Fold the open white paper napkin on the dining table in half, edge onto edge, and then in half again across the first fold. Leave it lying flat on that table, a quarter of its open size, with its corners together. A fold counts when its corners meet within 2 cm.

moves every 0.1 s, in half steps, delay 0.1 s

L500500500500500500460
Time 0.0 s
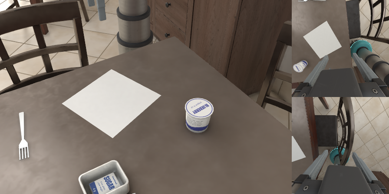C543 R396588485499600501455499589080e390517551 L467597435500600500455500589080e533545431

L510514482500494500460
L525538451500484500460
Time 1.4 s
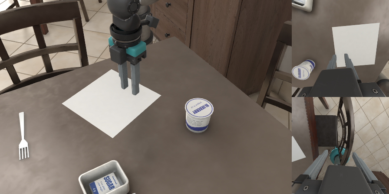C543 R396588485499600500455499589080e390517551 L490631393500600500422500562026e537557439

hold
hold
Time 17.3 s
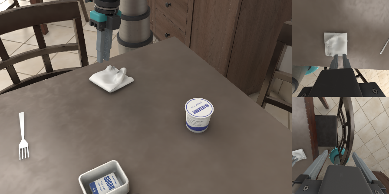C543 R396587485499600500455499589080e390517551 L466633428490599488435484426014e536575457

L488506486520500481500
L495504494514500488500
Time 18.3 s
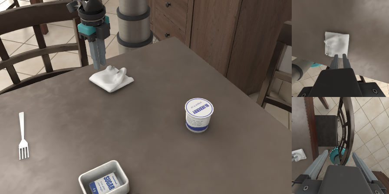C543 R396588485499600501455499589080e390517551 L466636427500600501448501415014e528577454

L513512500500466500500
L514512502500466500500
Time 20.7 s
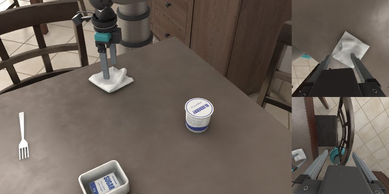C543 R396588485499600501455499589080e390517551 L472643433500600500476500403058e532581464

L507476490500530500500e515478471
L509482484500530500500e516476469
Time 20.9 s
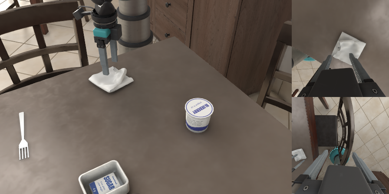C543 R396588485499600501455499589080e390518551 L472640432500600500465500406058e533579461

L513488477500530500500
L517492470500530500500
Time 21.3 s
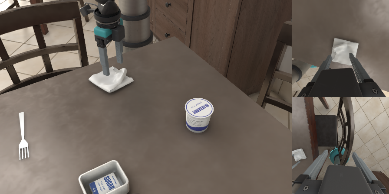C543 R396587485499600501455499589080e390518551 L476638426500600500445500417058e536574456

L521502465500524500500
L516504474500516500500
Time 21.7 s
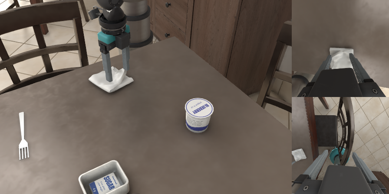C543 R396588485499600501455499589080e390518551 L479639420500600500434500425058e538571453

L500500500
hold
L500500500500504500460
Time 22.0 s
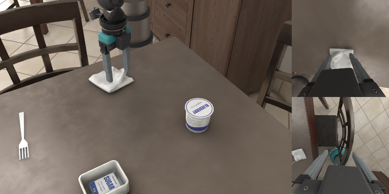C543 R396588485499600501455499589080e390518551 L479639420500600500434500425058e538571453

L499500504500516500460
L497502510500530500460
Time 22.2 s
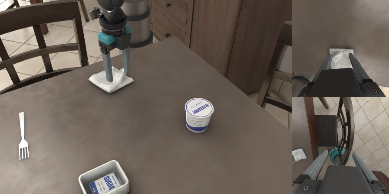C543 R396588485499600501455499589080e390518551 L479639420500600500430500428047e538570452

L497502511500538500467
L497500511500540500500
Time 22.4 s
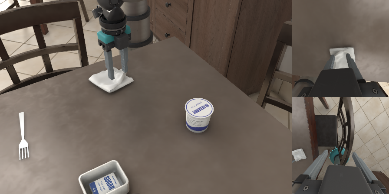C543 R396588485499600501455499589080e390518551 L479639422500600500421500439029e539569451

L497500511500538500500
L497502511500538500500
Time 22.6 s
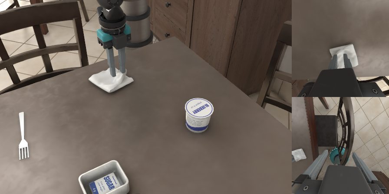C543 R396588485499600501455499589080e390518551 L478639423500600500413500451014e539567450

L497502511500538500500
L497500510500538500500
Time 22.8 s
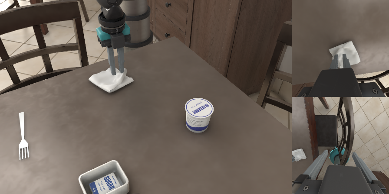C543 R396588485499600501455499589080e390518551 L478639424500600500406500465014e539566449

L497500511500538500500e501480484
L497502511500538500500
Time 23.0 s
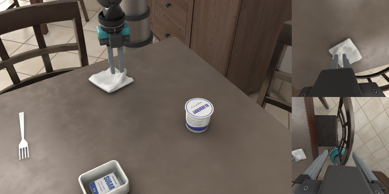C543 R396587485499600501455499589080e390517551 L478639425500600500402500479014e540564447

L497502511500538500500
L497500511500538500500
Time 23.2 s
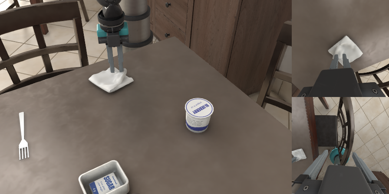C543 R396588485499600501455499589080e390517551 L477640427500600500400500493014e540562446

L497500511500538500500
L497502510500538500500
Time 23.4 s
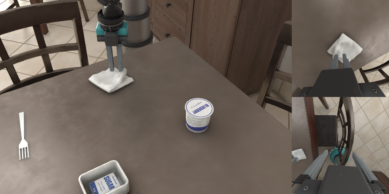C543 R396588485499600501455499589080e390517551 L477640428500600500400500508014e540561444

L497502511500538500500
L497500511500538500500
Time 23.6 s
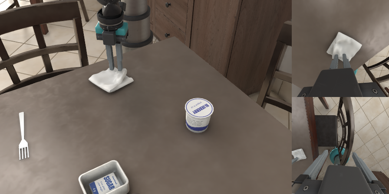C543 R396588485499600501455499589080e390517551 L477640429500600500403500523014e539559443

L497500511500538500500
L497504510500536500500
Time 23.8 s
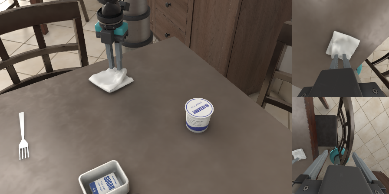C543 R396588485499600501455499589080e390517551 L476640430500600500407500537014e539558442

L498524506499522498500
L500542500
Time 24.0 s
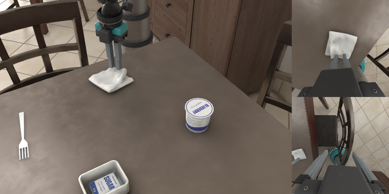C543 R396587485499600501455499589080e390517551 L476642431501600500411501546014e538558441

L498542499499500498500
L500530500499500498511
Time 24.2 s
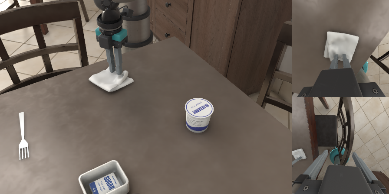C543 R396588485499600501455499589080e390517551 L476647431502600499411502546014e536562443

L502514499
L505504497500500500520
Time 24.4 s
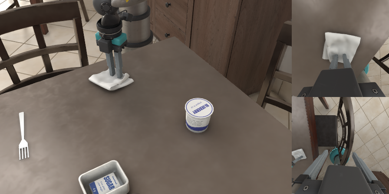C543 R396587485499600500455499589080e390517551 L476648431502600499411503546024e536562443

L507506498
L509506497500500500514
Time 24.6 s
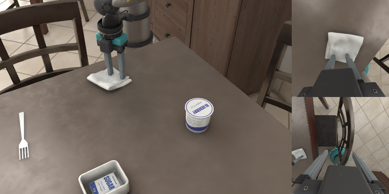C543 R396587485499600500455499589080e390517551 L477648430502600499411502546035e536562443

L514504496
L514504496500498500513
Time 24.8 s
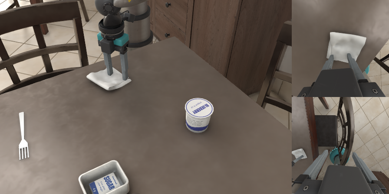C543 R396588485499600500455499589080e390517551 L478648430501600499411502546047e537561443

L514504496
L512504495501500498513
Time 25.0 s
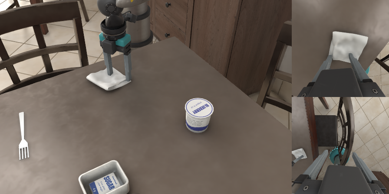C543 R396588485499600501455499589080e390517551 L479648429501600499411501546057e538560443

L514504494501500498500
L512504495
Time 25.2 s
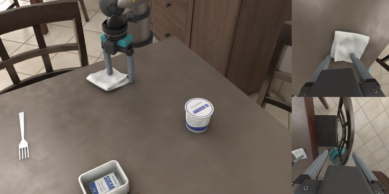C543 R396588485499600501455499589080e390517551 L480648428501600499411501546069e539559442

L512504495
L511502497499500498497
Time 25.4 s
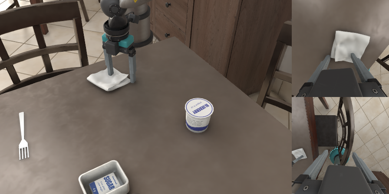C543 R396588485499600500455499589080e390517551 L481648428501600499411501546069e539559442

L509486498500500500500
R500500500 L502468499501500502496
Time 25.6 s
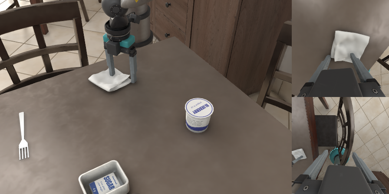C543 R396588485499600501455499589080e390517551 L482647428501600500411501546066e540557442

L486456490501508502500
L473454479500516500500
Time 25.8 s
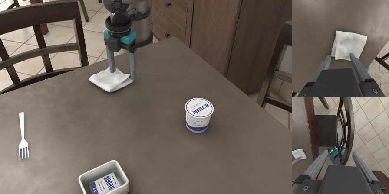C543 R396587485499600501455499589080e390517551 L481642427500600500412500548062e541554440

L460468467500516500500
L453484463500512500500
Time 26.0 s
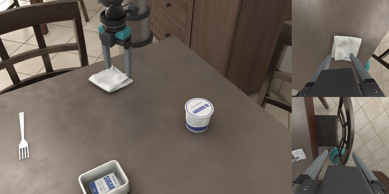C543 R396588485499600501455499589080e390517551 L476638423500600500416500554062e538553437

L459496469500508500500
L469500478500506500500
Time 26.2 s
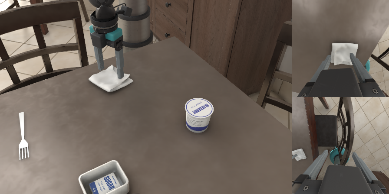C543 R396588485499600501455499589080e390517551 L472638420500600500417500556062e533555436

L484502489
hold
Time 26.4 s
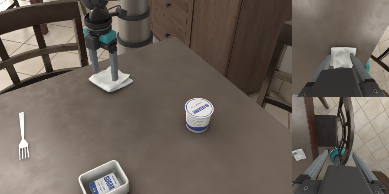C543 R396588485499600501455499589080e390517551 L470638418500600500418500558062e531556435

L501500498500500500500
hold
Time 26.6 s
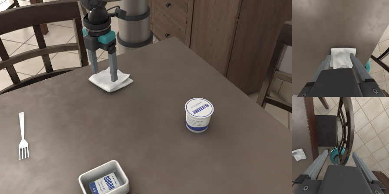C543 R396587485499600501455499589080e390517551 L470638418500600500418500558062e531556435

hold
L496502507500476500486
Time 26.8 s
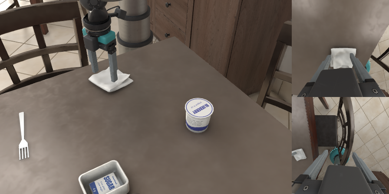C543 R396588485499600501455499589080e390517551 L470638418500600500418500558062e531556435

L493502517500450500472
L489502522500430500500
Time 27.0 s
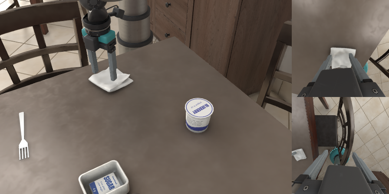C543 R396588485499600501455499589080e390517551 L469638420500600500409500542047e531559437

L486504525500418500473
L486506525500414500500
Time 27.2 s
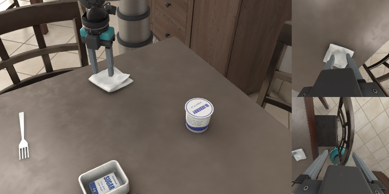C543 R396588485499600501455499589080e390517551 L467639423500600500401500512029e531563440

L486506525500414500485
L486504525500414500500
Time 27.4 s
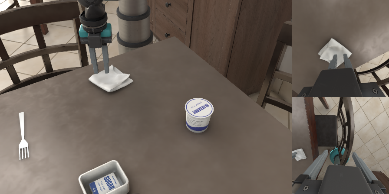C543 R396588485499600501455499589080e390517551 L466639425500600500402500480014e530568444

L486504525500418500500
L489504522500432500500
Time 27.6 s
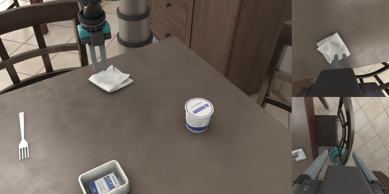C543 R396588485499600501455499589080e390517551 L464640428500600500413500451014e528573448

L493502515500448500500
L496502507500470500500
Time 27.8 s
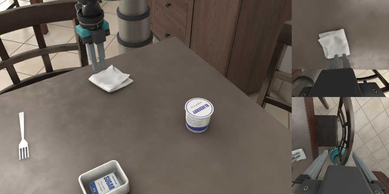C543 R396588485499600501455499589080e390517551 L463640430500600500425500434014e527576451

hold
hold
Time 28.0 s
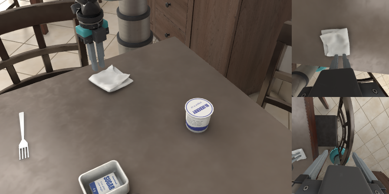C543 R396588485499600501455499589080e390517551 L463640430500600500428500430014e527576452

hold
L500522500502502499500
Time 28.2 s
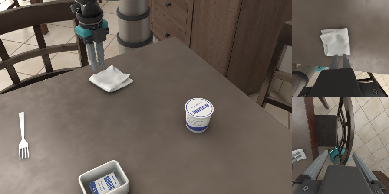C543 R396588485499600501455499589080e390517551 L463640430500600500428500431014e527576452

L500544500e489506501
L500542500502500499500
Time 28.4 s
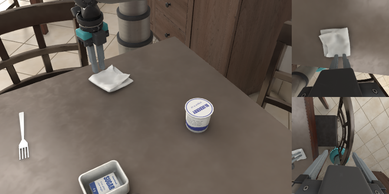C543 R396588485499600501455499589080e390517551 L463645430501600501428502431014e526577452

L500528500501500498511
L501516502500500500500
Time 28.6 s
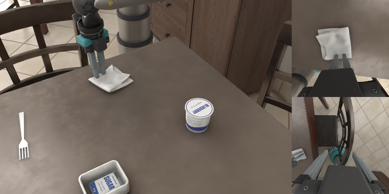C543 R396588485499600501455499589080e390517551 L463648430502600502428502431016e525578452

L503506503500500500520
L507504506
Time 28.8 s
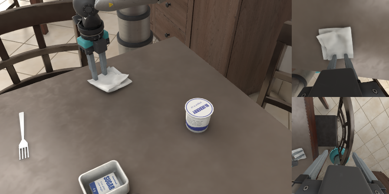C543 R396587485499600500455499589080e390517551 L463648431502600501428502431033e525578452

L510504509500500500514
L512504510
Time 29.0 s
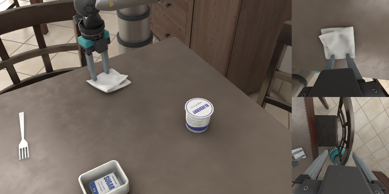C543 R396588485499600501455499589080e390517551 L464648431502600501428502431045e526578453

L510504509502500501513
L510504509
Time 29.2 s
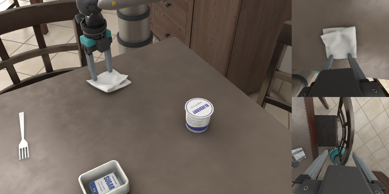C543 R396588485499600500455499589080e390517551 L465648432501600501428502431055e527577454

L510504509501500498513
L512504510501500498500
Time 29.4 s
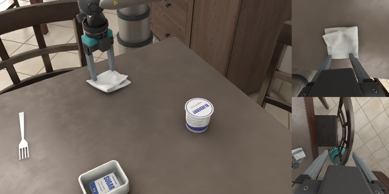C543 R396588485499600501455499589080e390517551 L466648433501600501428502431066e528577454

L512504510
L510504509
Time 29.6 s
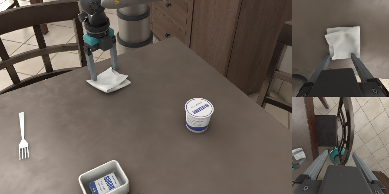C543 R396588485499600501455499589080e390517551 L467648434501600501428501431069e530577455

L508500509
L507486506500500500500
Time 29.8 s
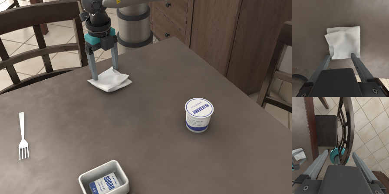C543 R396588485499600501455499589080e390517551 L468648435501600501428501431068e530577455

L504468501499500502500
L508452494499500502500
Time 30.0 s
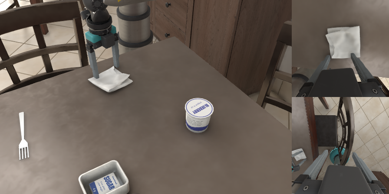C543 R396588485499600501455499589080e390517551 L468645435500600500428500431068e532576455

L514448489
L514460488
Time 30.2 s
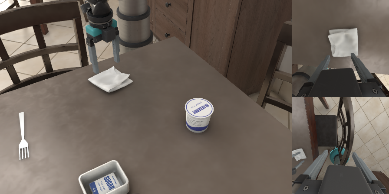C543 R396588485499600501455499589080e390517551 L470639434500600500428500431068e534574453

L512474489
L506486493
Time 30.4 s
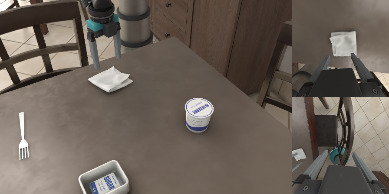C543 R396588485499600501455499589080e390517551 L471636432500600500428500431068e535572453

L502496499
hold
